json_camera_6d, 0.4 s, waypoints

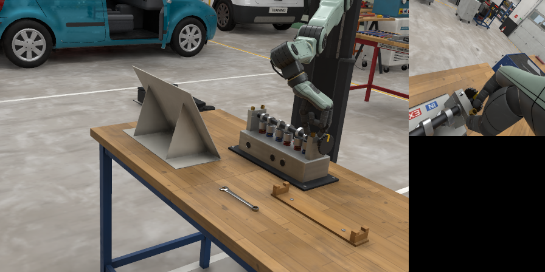R 352 -16 1560, -7 93 35, 90 21 -38, 9, tips 20 36 149, 21 77 150, 8 53 90, -14 48 80. Base. Camera 1549, 7 -93 -35
{"arm": {"position": [0.352, -0.016, 1.560], "rotation": [0.424, -0.290, 0.858, 0.903, 0.205, -0.377], "gripper": 0.009, "thumb": [0.020, 0.036, 0.149], "index": [0.021, 0.077, 0.150], "middle": [0.008, 0.053, 0.090], "ring": [-0.014, 0.048, 0.080]}, "base": [0.000, 0.000, 0.000]}

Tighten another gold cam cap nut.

{"arm": {"position": [0.352, -0.016, 1.560], "rotation": [0.429, -0.291, 0.855, 0.901, 0.206, -0.381], "gripper": 0.000, "thumb": [0.020, 0.044, 0.149], "index": [0.022, 0.067, 0.150], "middle": [0.008, 0.052, 0.089], "ring": [-0.014, 0.048, 0.080]}, "base": [0.001, 0.000, 0.000]}
